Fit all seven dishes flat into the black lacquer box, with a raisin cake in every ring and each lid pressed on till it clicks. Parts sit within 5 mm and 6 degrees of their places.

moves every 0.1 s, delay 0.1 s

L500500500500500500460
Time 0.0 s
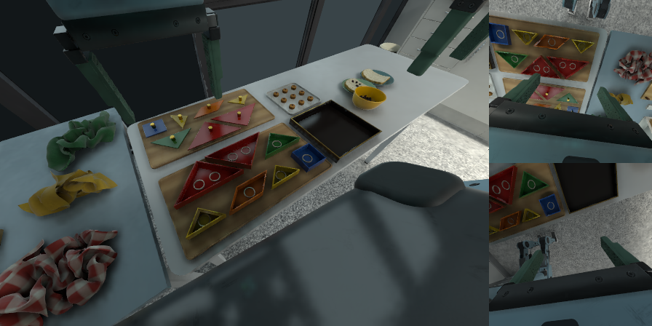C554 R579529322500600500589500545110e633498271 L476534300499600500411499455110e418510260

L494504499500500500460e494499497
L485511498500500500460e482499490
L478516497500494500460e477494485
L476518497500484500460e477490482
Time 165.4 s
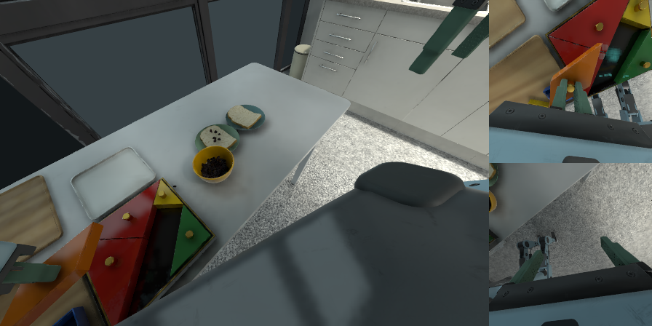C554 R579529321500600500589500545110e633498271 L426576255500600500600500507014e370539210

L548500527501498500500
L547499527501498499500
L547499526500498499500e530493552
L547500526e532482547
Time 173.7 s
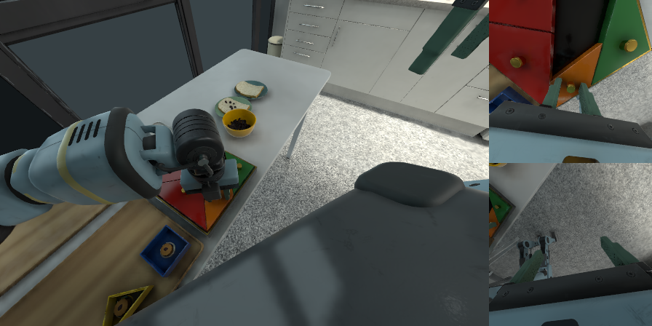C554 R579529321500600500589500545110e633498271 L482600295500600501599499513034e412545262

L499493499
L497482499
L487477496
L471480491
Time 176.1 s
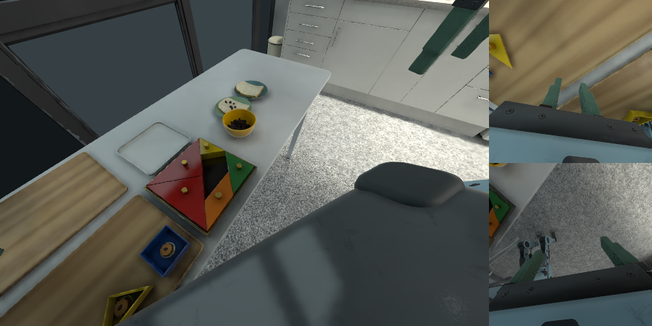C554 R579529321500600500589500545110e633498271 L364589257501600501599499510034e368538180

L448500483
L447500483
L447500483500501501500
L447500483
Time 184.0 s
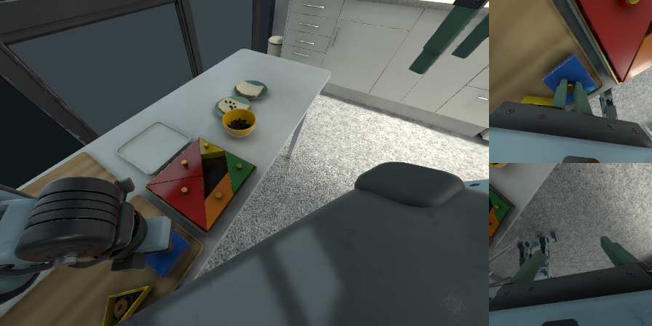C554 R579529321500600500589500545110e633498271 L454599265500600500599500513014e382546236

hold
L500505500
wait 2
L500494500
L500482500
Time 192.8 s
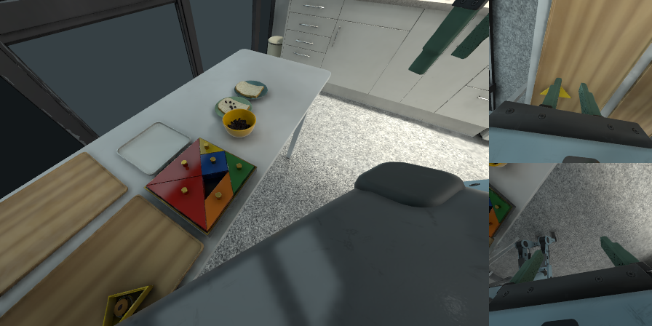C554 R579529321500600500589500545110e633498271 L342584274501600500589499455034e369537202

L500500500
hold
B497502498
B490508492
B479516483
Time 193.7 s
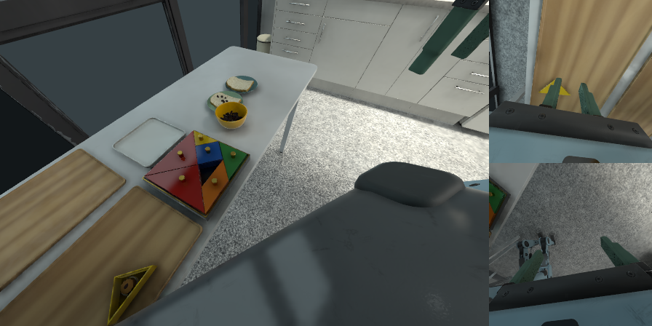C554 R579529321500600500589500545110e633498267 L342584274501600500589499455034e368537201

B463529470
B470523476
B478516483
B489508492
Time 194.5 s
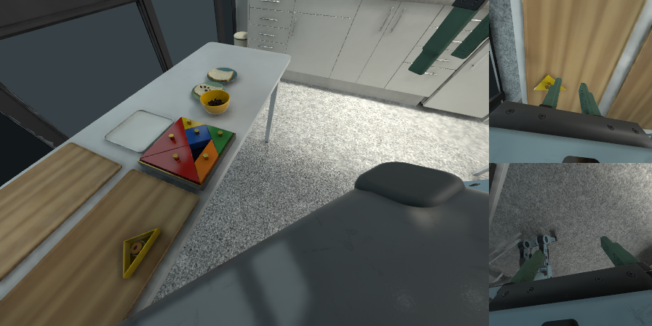C554 R579529321500600500589500545110e633498271 L342584274501600500589499455034e369537202

hold
hold
hold
L492502497
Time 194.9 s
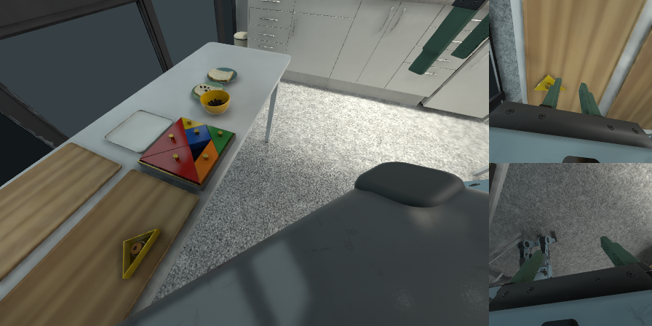C554 R579529321500600500589500545110e633498271 L342584274501600500589499455034e369537202

L483505493
L474508490
L470510489
L472511489
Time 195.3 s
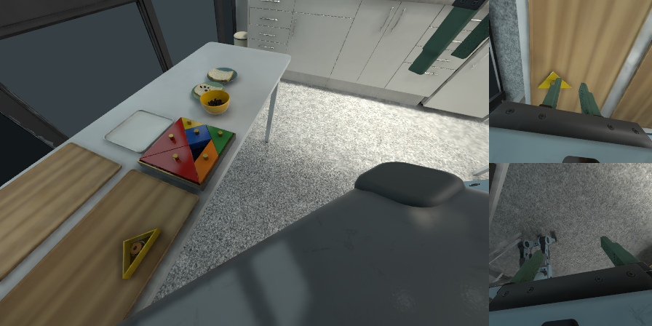C554 R579529321500600500589500545110e633498271 L332587270501600500589499455034e369538203

L477511491
L482514494
L488517496
L493518498
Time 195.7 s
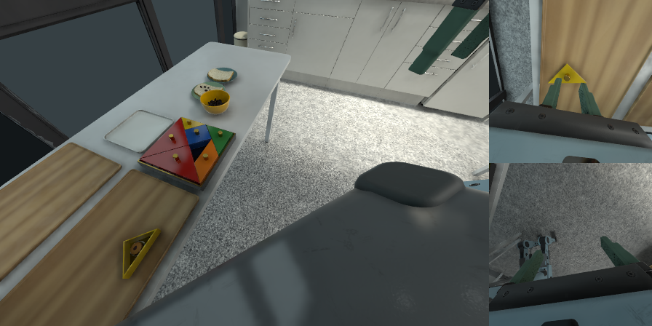C554 R579529321500600500589500545110e633498271 L324593267501600500589499455034e369540205

L497515499
L499509499
hold
hold
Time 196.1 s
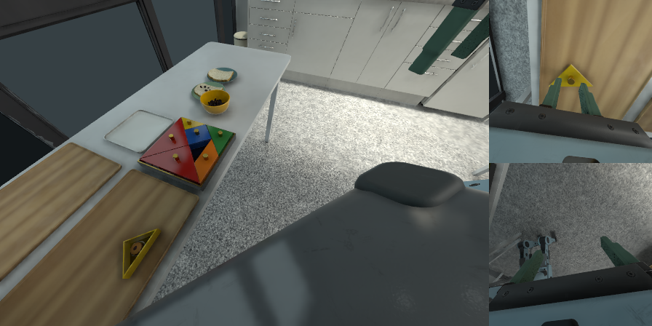C554 R579529321500600500589500545110e633498271 L323597267501600500589499455034e369542205

hold
L501507500
L501514499
L501517499
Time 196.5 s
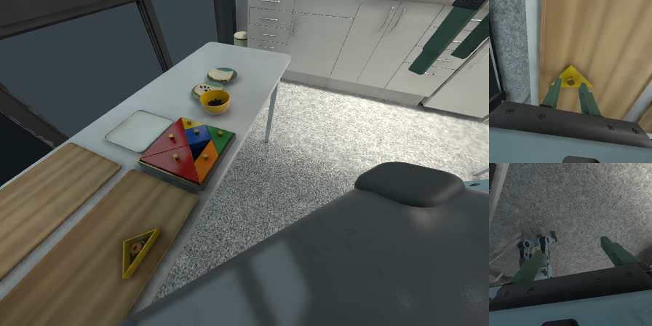C554 R579529321500600500589500545110e633498271 L323601266501600500589500455034e369543205

L500515500
L500509500
hold
hold
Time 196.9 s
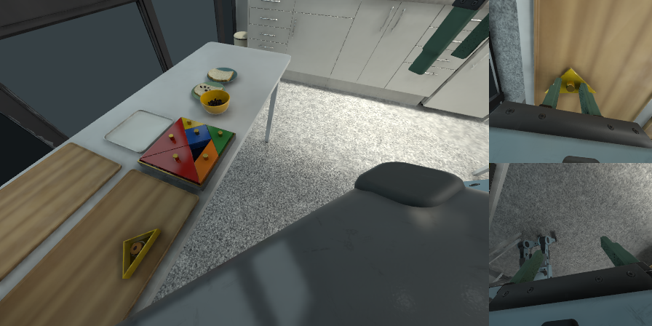C554 R579529321500600500589500545110e633498271 L323604266501600500589500455034e369545205

L500500500500500500466
hold
hold
hold
L501497500
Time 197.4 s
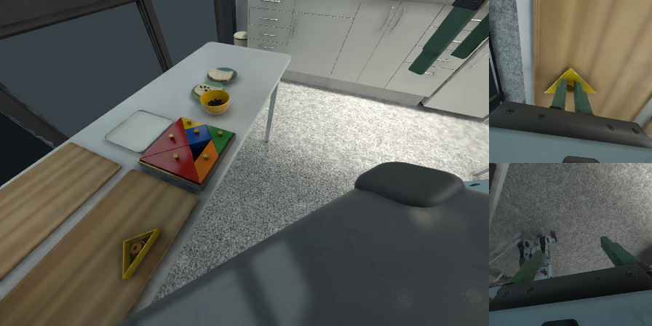C554 R579529321500600500589500545110e633498271 L323604266501600500589500455015e369545205

L501488500
L502477500
L515473499500498500500
L530476499500496500500
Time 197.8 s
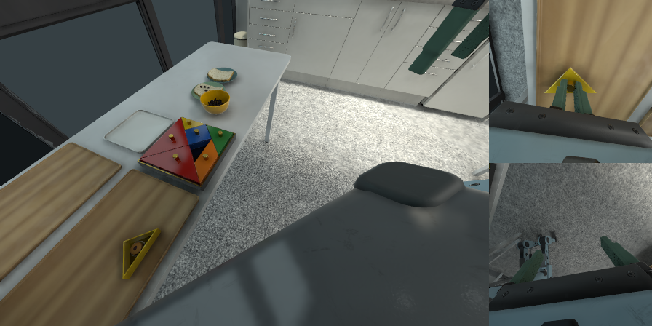C554 R579529321500600500589500545110e633498271 L324598266501600500590500456015e369542202

L543485498500491500500
L551494498500485499500
L555500498500481499500e499498478
L555501498500478499500e499496485
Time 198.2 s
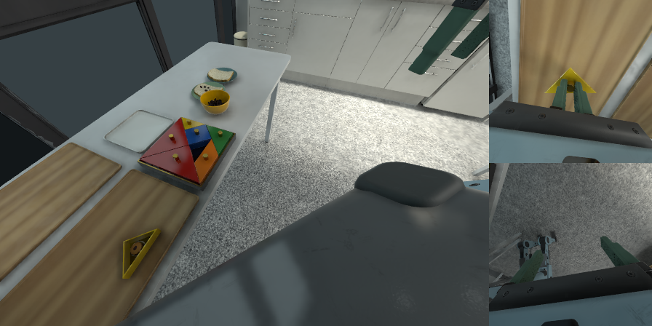C554 R579529321500600500589500545110e633498271 L343592266500600500596500471015e368541191

L556501498500477499500
L556500497500477499500
L556500498500477499500
L555501498500477499500
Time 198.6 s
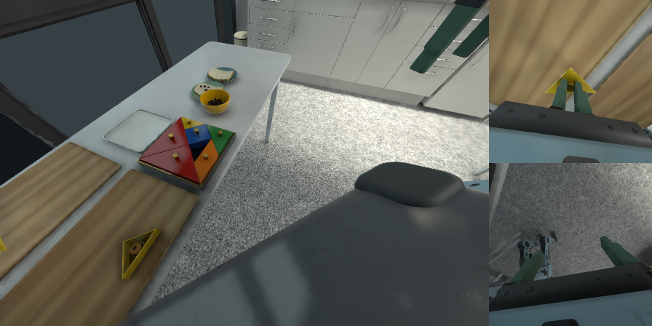C554 R579528321500600500589500545110e633498271 L367592265499600501600501505015e368540187

L555501498500477499500
L555500498499477499500
L555500498499477499500
L555501498500477499500e501499519
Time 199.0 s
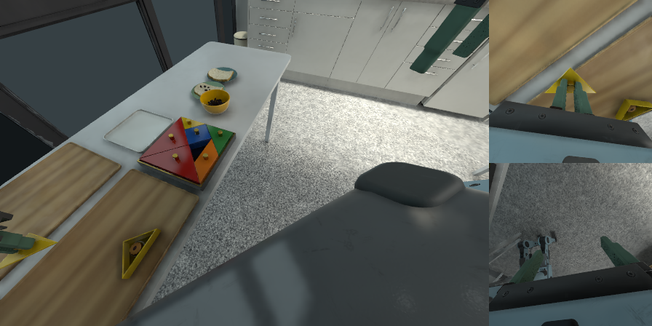C554 R579528321500600500589500545110e633498271 L394592264499600500591501542015e368541192

L555501498500478499500
L555500498500477499500
L554500498500478499500
L553500498500479499500
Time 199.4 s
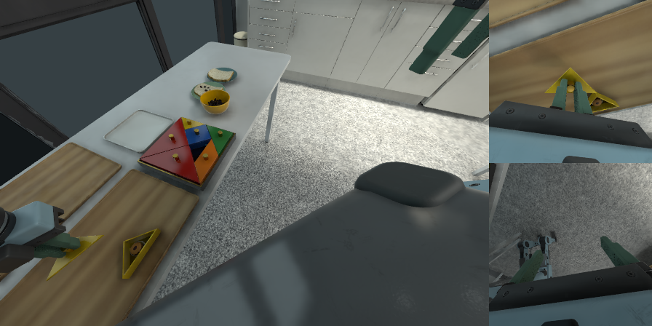C554 R579529321500600500589500545110e633498271 L415593264499600500574500567015e369542204

L551500498500484499500
L546500498500490499500e511501537
L535500498499495499500e510499530
L523500499
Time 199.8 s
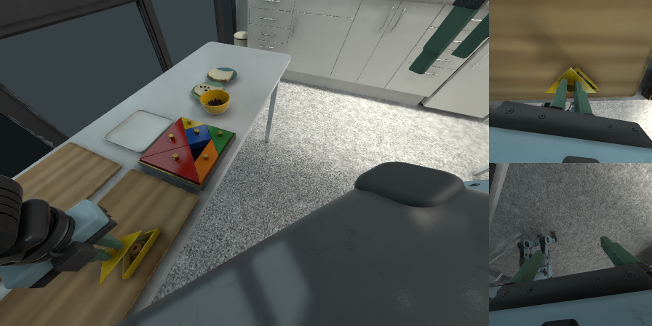C554 R579529321500600500589500545110e633498271 L436593263500600501560500580015e373543219

L512500500
hold
L500500500
hold
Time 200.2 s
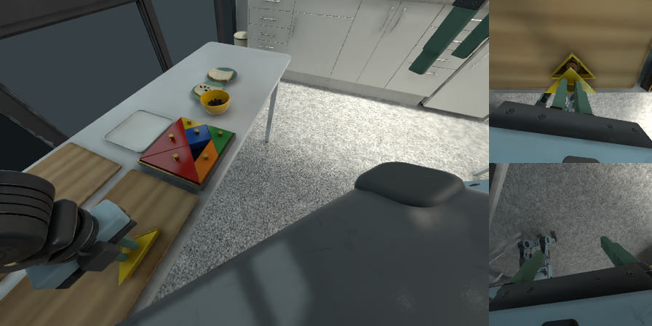C554 R579529321500600500589500545110e633498271 L440593263500600500559500581015e375543222

L499501501
L494504504
L490507507500499500500
L491510506
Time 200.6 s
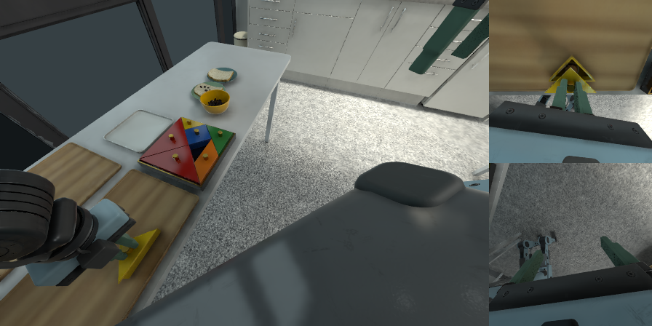C554 R579529321500600500589500545110e633498271 L438595264500600500559500581015e374544221

L495511504
L498509502501500500500
L499506501
L500505500
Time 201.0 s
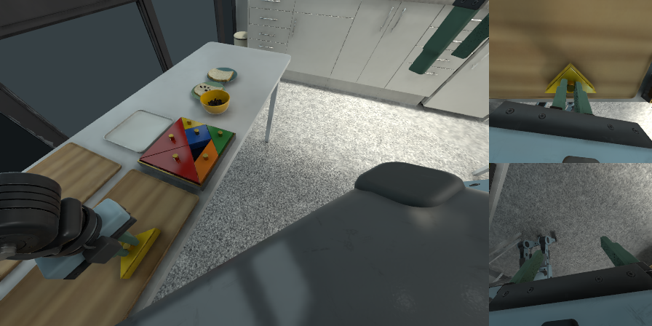C554 R579529321500600500589500545110e633498271 L436599265500600501558499581015e374546220

L500505500
L500505500
L500506500
hold
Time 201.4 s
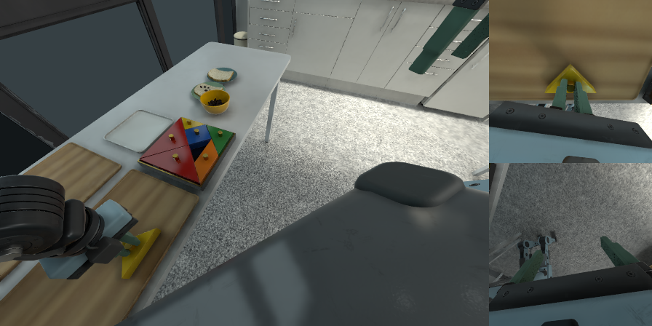C554 R579529321500600500589500545110e632498271 L436599266500600501558500581015e374547220

hold
L500495500
L500483500
L500468501
L502460505e502477508
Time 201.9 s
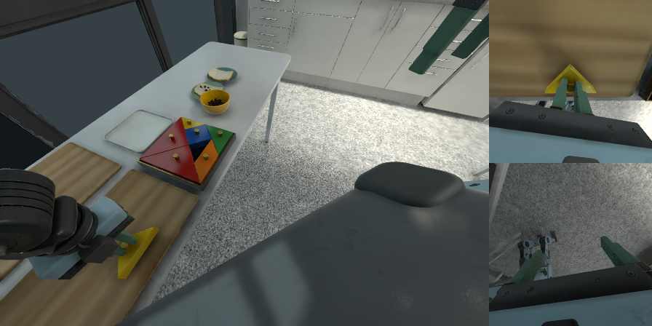C554 R579529321500600500589500545110e633498271 L437590266500600501558499581015e374543220

L506466518e509478520
L511477533
L514489543
L516497549
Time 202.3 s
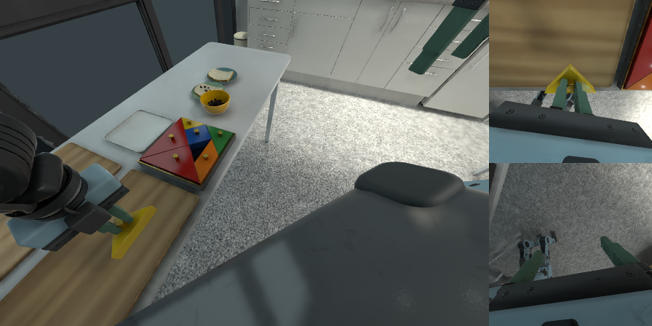C554 R579529321500600500589500545110e633498271 L441581278500600500558500581015e379537232

L516500550
L517500550
L517500550
L516501550
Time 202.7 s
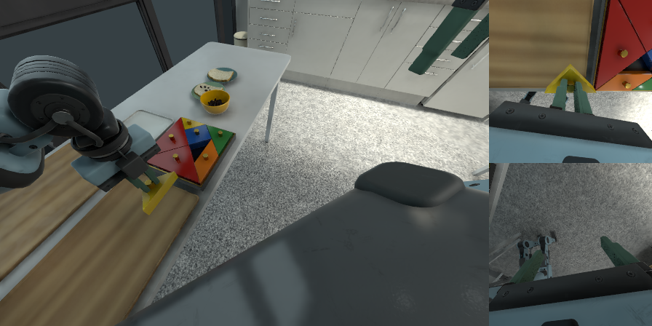C554 R579529321500600500589500545110e633498271 L448581300500600500558500581015e392537248

L516501550
L516500551
L516500551
L517502550
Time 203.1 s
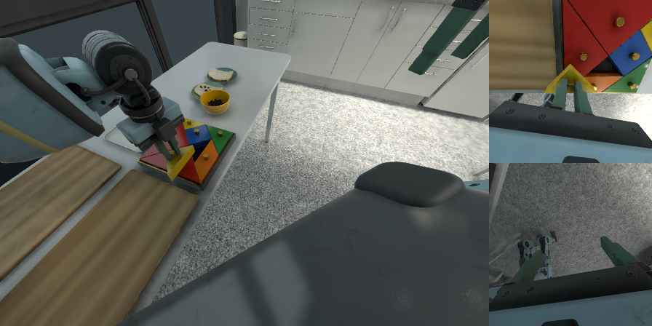C554 R579529321500600500589500545110e633498271 L455581321500600500558500581015e408536261

L515507545
L513512539
L508516526
L503517512
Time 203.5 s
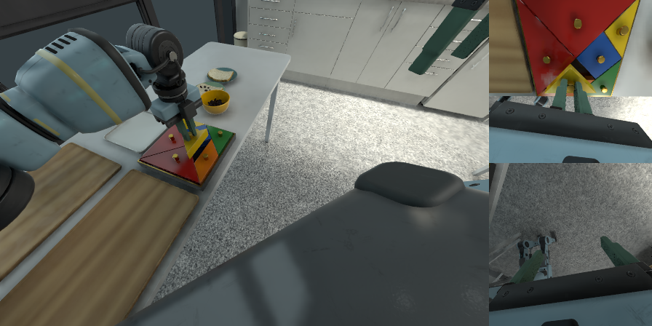C554 R579529321500600500589500545110e632498271 L460586338500600500558500581015e425537268

L500511504
L499504501500500500500
hold
hold
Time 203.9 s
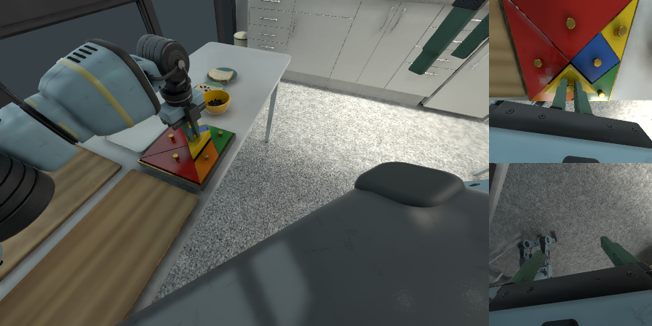C554 R579529321500600500589500545110e633498271 L460588338500600501558499581015e426538269

hold
L499502500
L499504500
L499506500
L499505500
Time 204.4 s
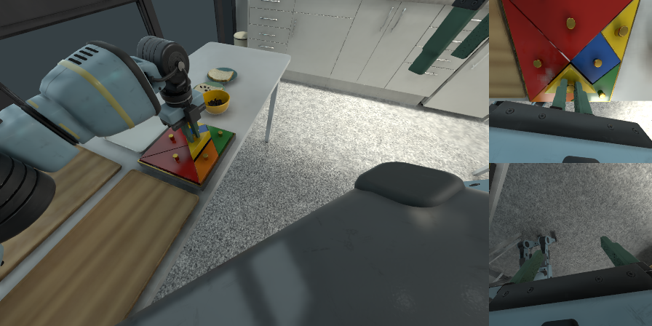C554 R579529321500600500589500545110e633498271 L460590338500600501558499581015e426539269

L500505500
L500505500
L500505500
L500505500
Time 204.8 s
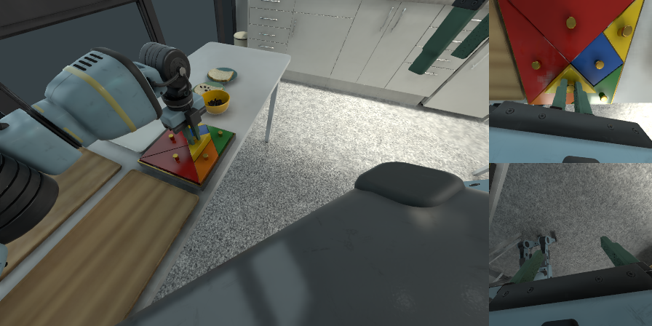C554 R579529321500600500589500545110e633498271 L460592338500600501558499581015e426540269

L500505500
L500505500
L500505500
L500506500
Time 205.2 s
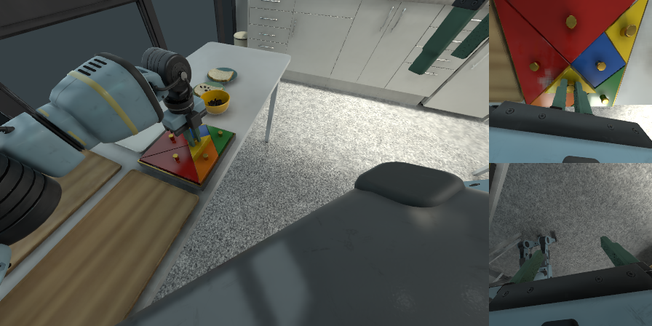C554 R579529321500600500589500545110e633498271 L460594338500600501558499581015e426541269

L500506500
L500505500
L500504500
L500505499
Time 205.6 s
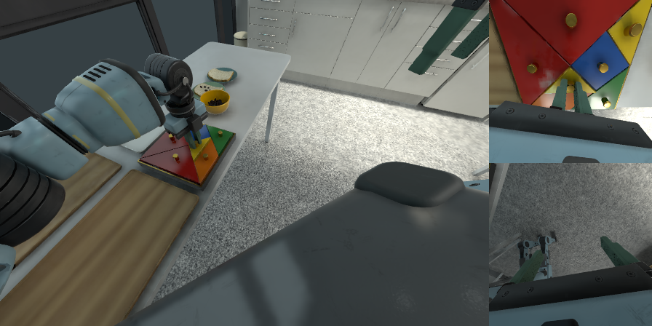C554 R579529321500600500589500545110e633498271 L460597338500600501558499581015e426543269

L500505499
L500505500
hold
L500502500
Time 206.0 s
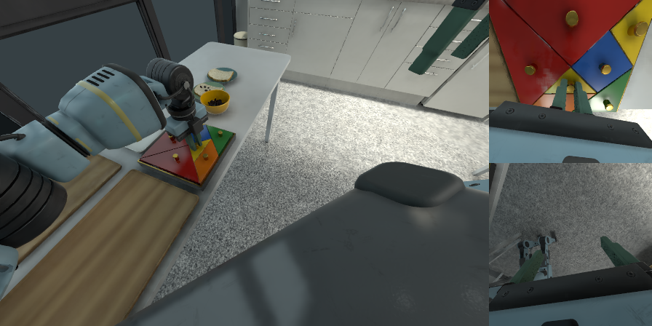C554 R579529321500600500589500545110e633498271 L460598338500600501558500581015e426544269

hold
hold
L500500500500500500500
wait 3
L500500500500500500519
hold
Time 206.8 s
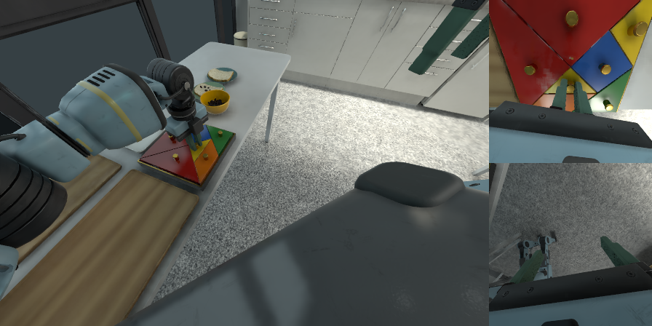C554 R579529321500600500589500545110e633498271 L460598338500600501558499581017e426543268

hold
hold
L500496500
L500486500
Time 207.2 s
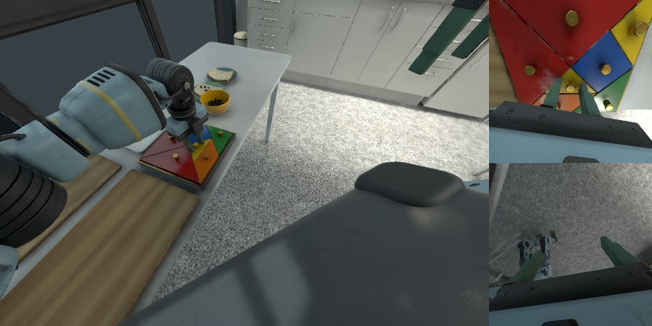C554 R579529321500600500589500545110e633498271 L460598338500600501558500581034e426543268

L499474499
L495466494
L490466486
L482470473
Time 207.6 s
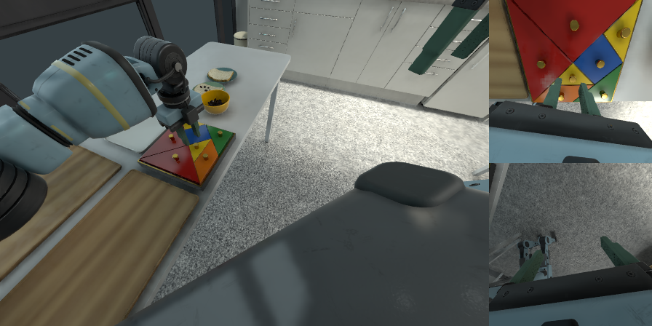C554 R579529321500600500589500545110e633498271 L458585335500600501558499581034e421537267

L475475463
L472479458
L471481456
L471482456
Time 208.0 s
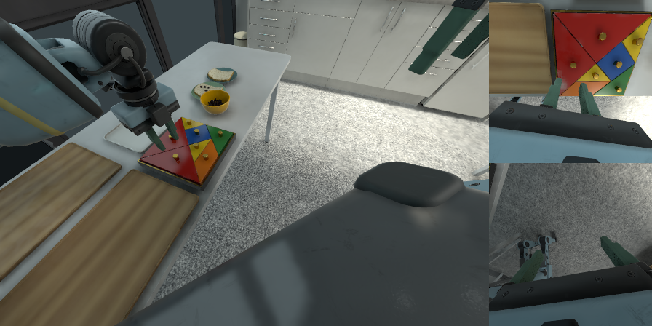C554 R579529321500600500589500545110e633498271 L447575318500600501558499581034e402533256

L472482456
L474484459e469489469
L477486464e473482468
L482489473
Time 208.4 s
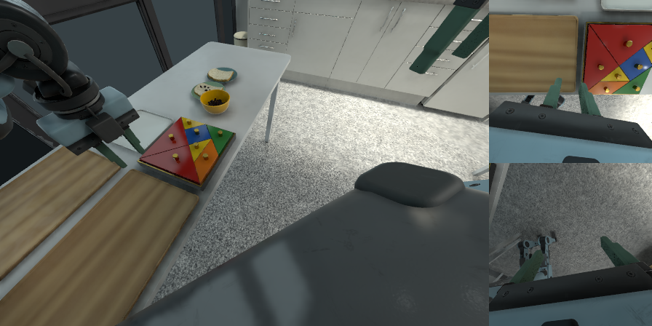C554 R579529321500600500589500545110e633498271 L436568301500600501558499581034e387528242

L489493484
L495499493
hold
hold
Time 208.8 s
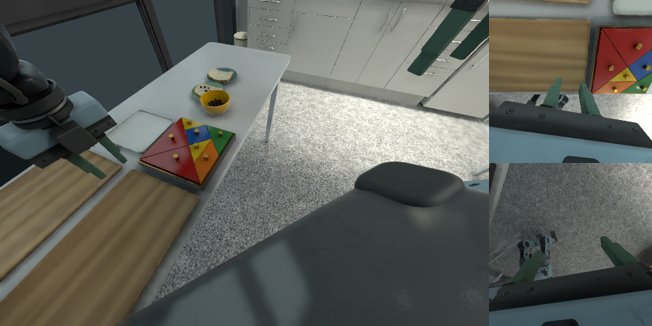C554 R579529321500600500589500545110e633499271 L433567296500600501558499581034e384528238

hold
hold
hold
hold
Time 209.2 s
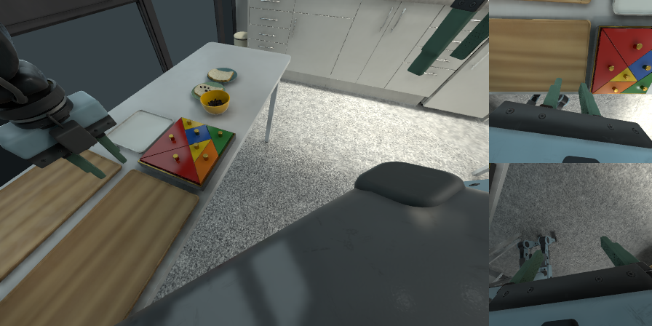C554 R579529321500600500589500545110e633498271 L433567297500600501558499581034e384528238

hold
hold
hold
hold
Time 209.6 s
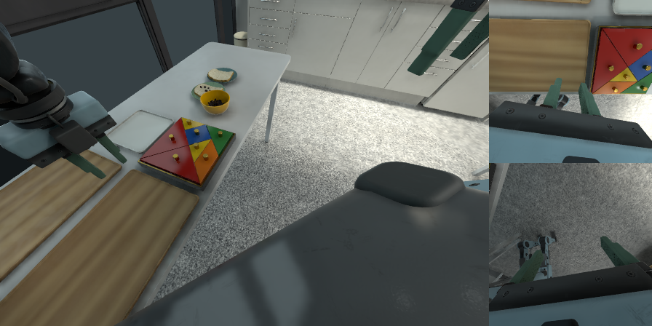C554 R579529321500600500589500545110e633498271 L433567297500600501558499581034e384528238

done
